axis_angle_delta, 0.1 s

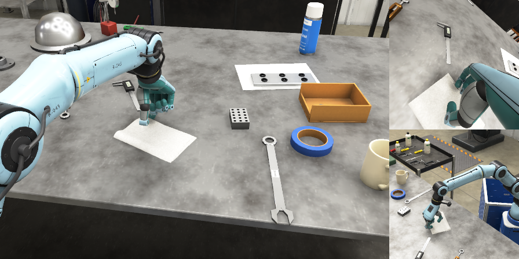R 707 -674 920, -19 21 -96, 65 -70 -29, 25, tips 20 26 128, 20 86 129, 8 51 88, -12 48 78, -26 46 70. Camera -60 -275 1500, 66 -48 -58, -59 -81 0

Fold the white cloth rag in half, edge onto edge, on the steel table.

position: 1.7 -0.8 -0.1; rotation: -0.76 -0.65 0.00 5.8; gripper: 2.5; thumb: 0.0 0.0 0.0; index: 0.0 0.0 0.0; middle: 0.0 0.0 0.1; ring: 0.0 0.0 0.0; little: 0.1 0.0 0.0
